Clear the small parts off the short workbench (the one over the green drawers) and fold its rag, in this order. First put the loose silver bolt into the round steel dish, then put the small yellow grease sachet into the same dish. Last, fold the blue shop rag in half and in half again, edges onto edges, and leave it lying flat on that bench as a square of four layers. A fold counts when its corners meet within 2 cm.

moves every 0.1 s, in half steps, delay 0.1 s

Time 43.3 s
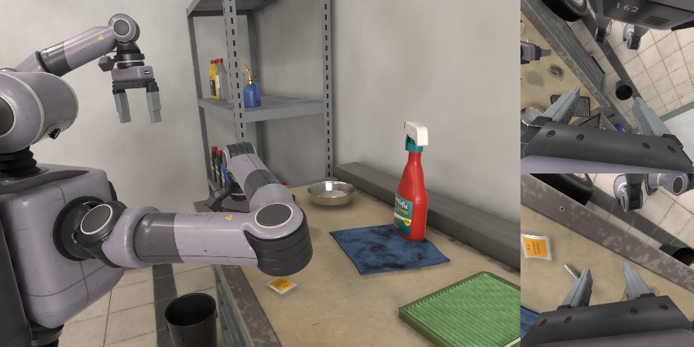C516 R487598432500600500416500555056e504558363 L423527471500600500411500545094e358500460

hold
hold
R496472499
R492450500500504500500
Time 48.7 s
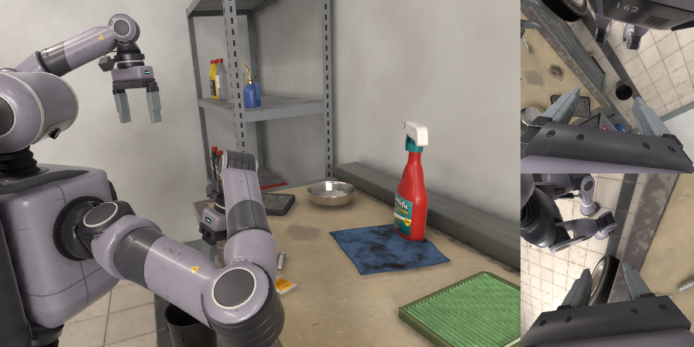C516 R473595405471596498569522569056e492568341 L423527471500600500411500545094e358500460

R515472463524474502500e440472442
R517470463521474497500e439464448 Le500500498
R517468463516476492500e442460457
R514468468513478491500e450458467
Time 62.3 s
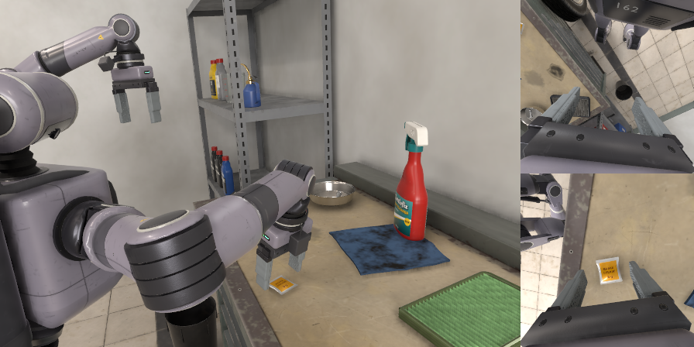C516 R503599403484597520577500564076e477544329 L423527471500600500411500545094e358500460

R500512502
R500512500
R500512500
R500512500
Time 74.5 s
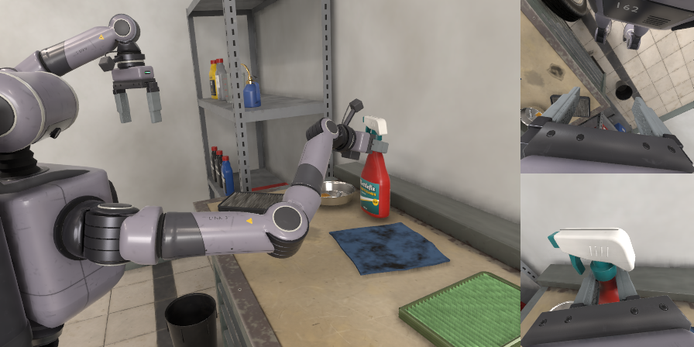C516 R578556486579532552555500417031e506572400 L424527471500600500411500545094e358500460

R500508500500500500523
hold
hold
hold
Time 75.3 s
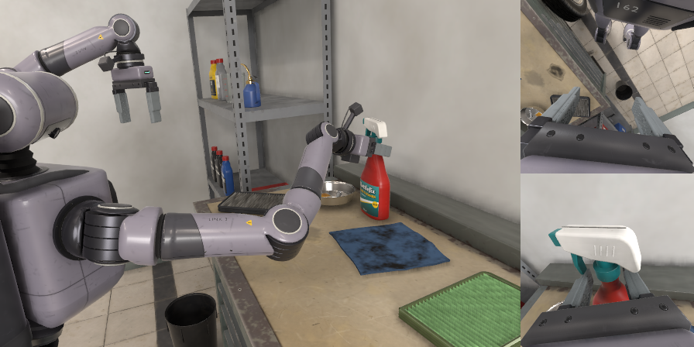C516 R578558486579531553555500417054e506573399 L423527471500600500411500545094e358500460

hold
R479500485
R458500471500500502500
R443502455490500514500
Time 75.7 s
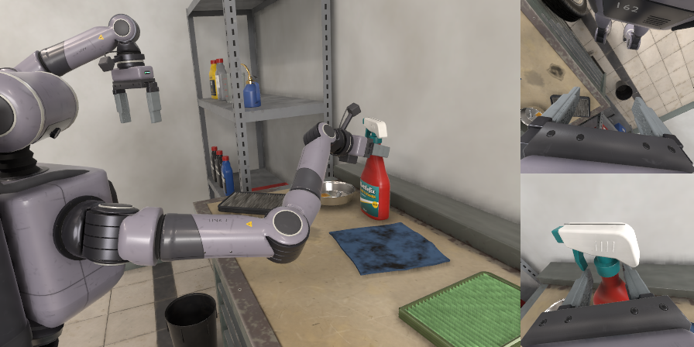C516 R575558484579531553555500417054e506574397 L423527472500600500411500545094e358500460

R436508450481498528482
R439518444470490532500
R447528440460478529500
R458538436455466526500
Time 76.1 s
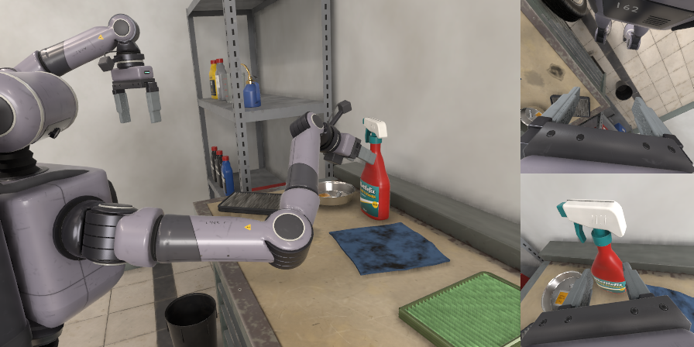C516 R563561473570552549559497420040e507571389 L423527471500600500411500545094e358500460

R464542438453458524500
R468544437452454519500
R468542435455454518500
R467542432454456520500
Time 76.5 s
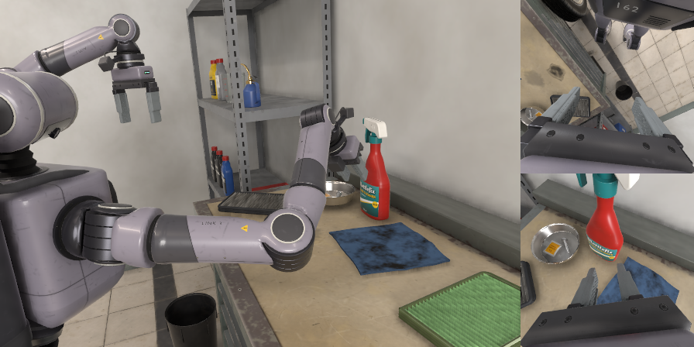C516 R556569461546576545581483444036e508568381 L423527471500600500411500545094e358500460

R467542432452456519500
R467540434454456520500
R469540431455456518500
R471542433455458518500
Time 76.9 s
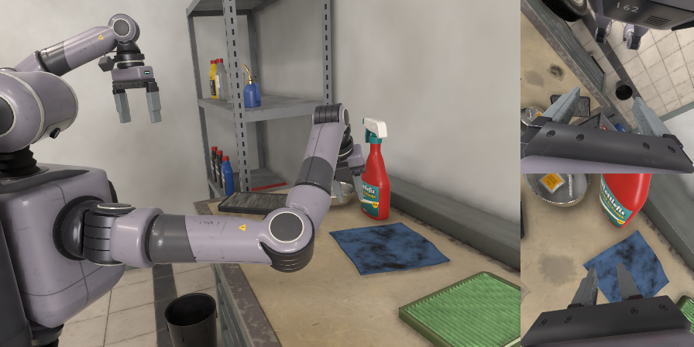C516 R549578447523593528596482479036e507566378 L423527471500600500411500545094e358500460

R473544440455458518500
R477554449463466516500
R483562459475476510500
R490566473486486505500
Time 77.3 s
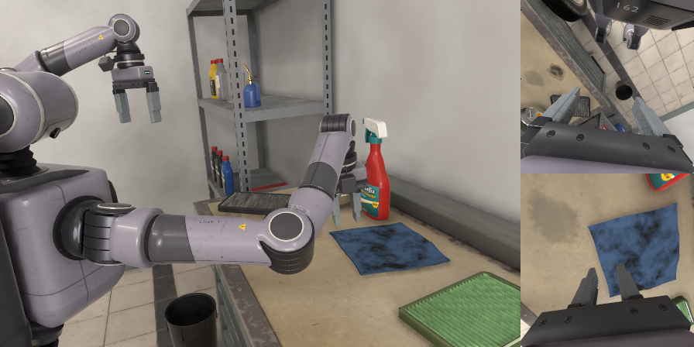C516 R544588435508600505599491510036e507566377 L423527471500600500411500545094e358500460

R495558486
R499536496
R500514498
hold
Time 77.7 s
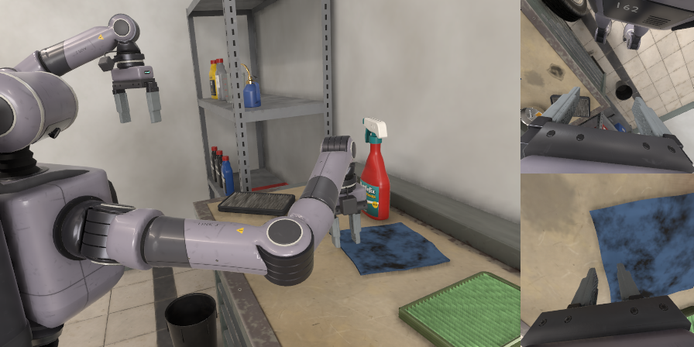C516 R543598432507600501599493514036e506567372 L423527471500600500411500545094e358500460

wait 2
R500504502
R499508504
R497512503
R497512503
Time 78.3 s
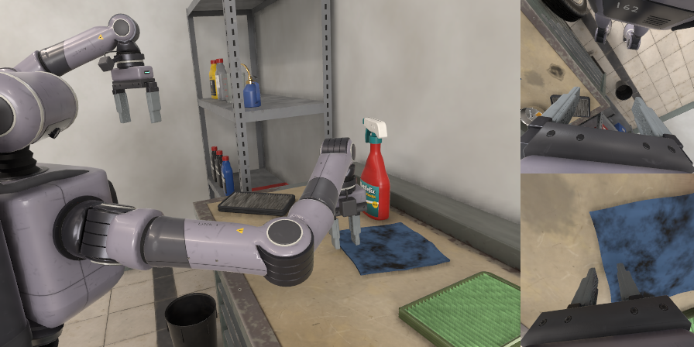C516 R543600433507600501599493514036e506568372 L423527471500600500411500545094e358500460

R500512502
R500512502
R500512500
R500510500
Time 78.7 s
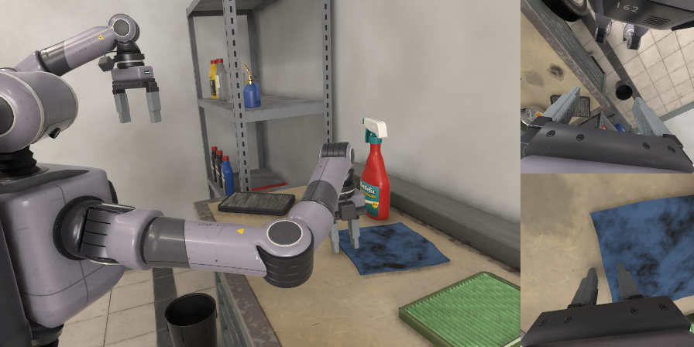C516 R542602433507600501599493514036e506568371 L423527471500600500411500545094e358500460

R500512500
R500512500
R500512500
R500500500
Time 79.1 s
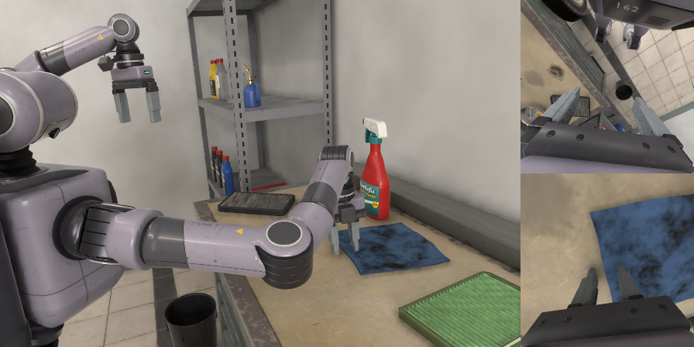C516 R542603433507600502599492514036e506568371 L423527471500600500411500545094e358500460

hold
hold
hold
hold
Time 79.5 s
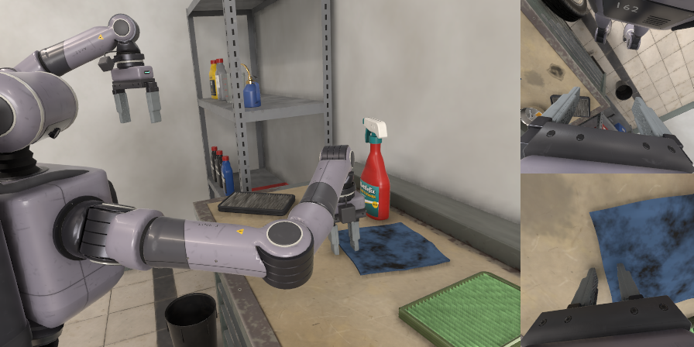C516 R542603433507600501599493514036e506568371 L423527471500600500411500545094e358500460

hold
R502502500498500500491
R502502500498500500482
R502502500
R502504500500500500473
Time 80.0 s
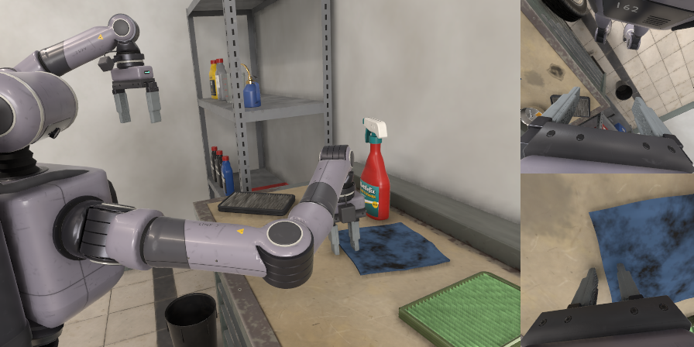C516 R543603433508600500599492514023e506568372 L423527471500600500411500545094e358500460

R502504500
R502504500500500502495
R504504501
hold
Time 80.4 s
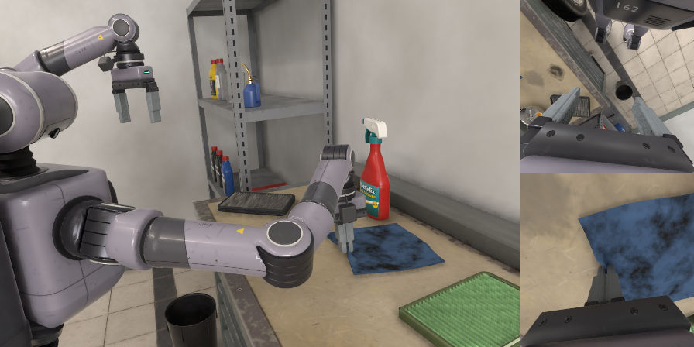C516 R543603433507600500599493514004e506568372 L423527471500600500411500545094e358500460

R504506501
hold
hold
hold
R486498499
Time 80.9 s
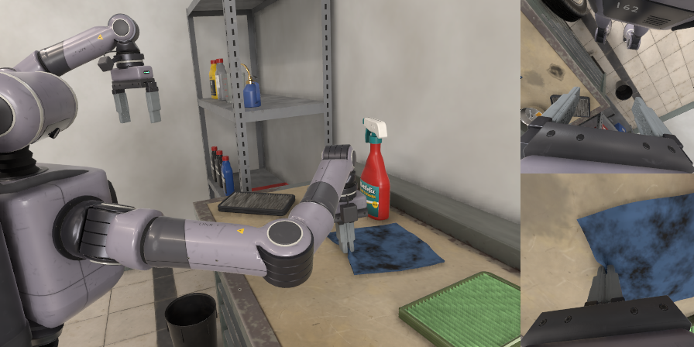C516 R544603433507600500599493514004e506569372 L423527471500600500411500545094e358500460

R468494496
R446494493
R436494491502500500500
R438496491
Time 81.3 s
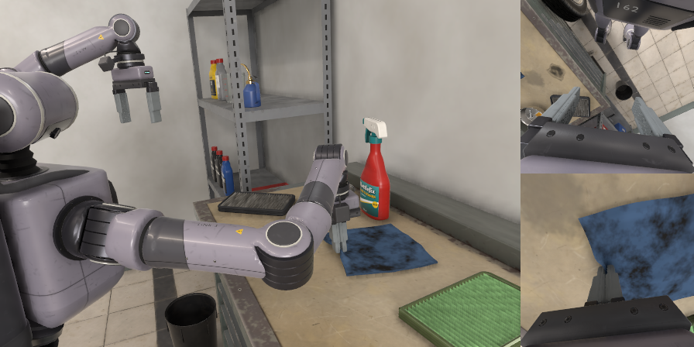C516 R537602432507600500599493514004e506567369 L423527471500600500411500545094e358500460

R449500492
R470500497
R488500499
hold
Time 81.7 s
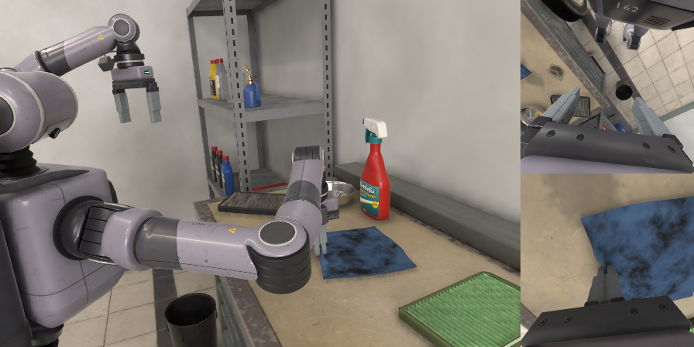C516 R527602431507600501599493514004e504564363 L423527471500600500411500545094e358500460

hold
R510478500500500498500
R522456503501500496500
R536446505499500494500
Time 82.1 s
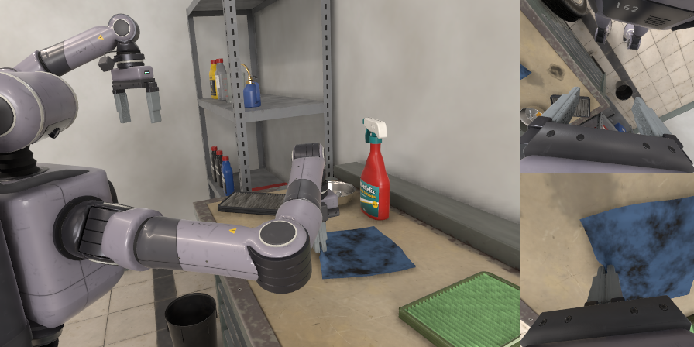C516 R529597431508600501599492514004e505565364 L423527471500600500411500545094e358500460

R548448505499500494500
R558456506500500492500
R566466506500500490500
R572480507501500488500
